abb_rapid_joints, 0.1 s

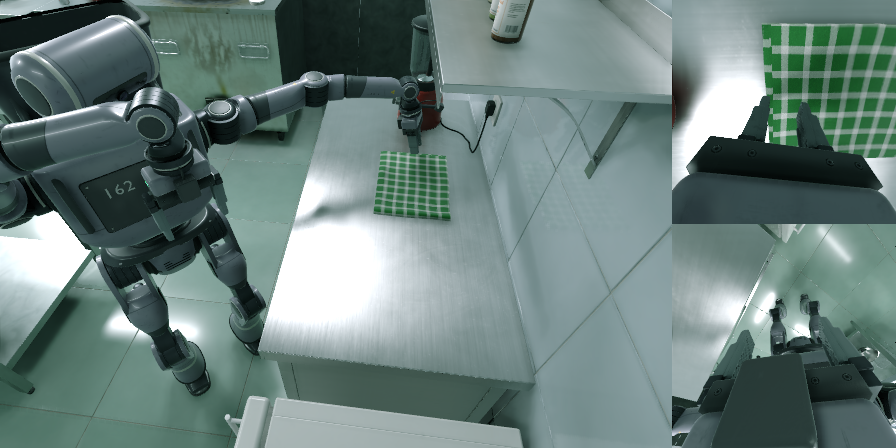R joints 135 -4 -104 62 -43 98 -116, 401 38 1217, 0 0 -100, 0 -100 0, 94. L joints 80 93 -86 39 -80 73 -23, 247 826 951, 21 15 -97, 54 -84 -1, 39. Torso joints 386. Camera 939 -52 1704, -55 42 -72, 61 79 -1
T_ROB_R: MoveAbsJ [134.6,-4.2,-103.6,61.6,-43.4,98.1,-116.2], vmax, fine, tool0;
T_ROB_R: g_MoveTo 94.0;
T_ROB_L: MoveAbsJ [79.8,93.2,-85.8,38.6,-79.8,72.8,-22.9], vmax, fine, tool0;
T_ROB_L: g_MoveTo 39.2;
Set_torso [386.3];

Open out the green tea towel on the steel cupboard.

T_ROB_L: MoveAbsJ [78.9,94.1,-85.9,39.9,-78.6,71.0,-12.4], vmax, fine, tool0;
